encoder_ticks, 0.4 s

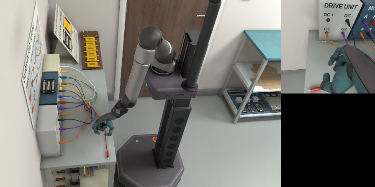R joints -54 48 -8 122 42 -29 42, 409 298 127, 11 46 -88, 91 -40 -10, 11, tips 18 29 107, 18 66 108, 7 43 74, -10 41 65, -21 39 59. Torso joints 858. Base. Camera 494 1208 1295, -20 -70 -68, -98 17 11
1428,2596,1962,3439,2523,1716,2527,11,18,29,107,18,66,108,7,43,74,-10,41,65,-21,39,59,858,0,0,2048

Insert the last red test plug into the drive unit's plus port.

1461,2743,2020,3414,2287,1557,2546,11,18,28,107,17,66,108,7,43,74,-10,41,65,-21,39,59,858,0,0,2048
